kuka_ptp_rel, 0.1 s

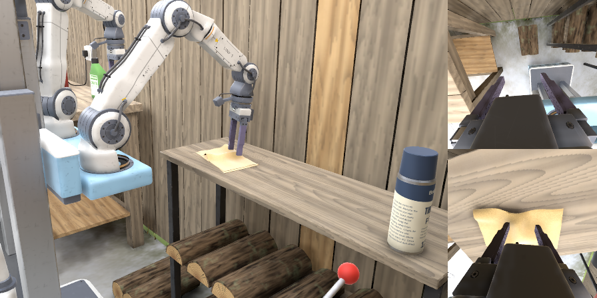R joints 4 31 97 2 58 13, 703 -204 32, -11 4 -99, -31 -95 0, 56. L joints 28 1 109 0 70 -28, 571 339 184, 0 0 -100, 0 -100 0, 80. Torso joints 537. Camera -115 -1121 421, 61 73 -30, 77 -64 1

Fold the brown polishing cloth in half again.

R: PTP_REL {A1 -0.63, A2 -2.48, A3 3.46, A4 -0.93, A5 -2.75, A6 0.93}
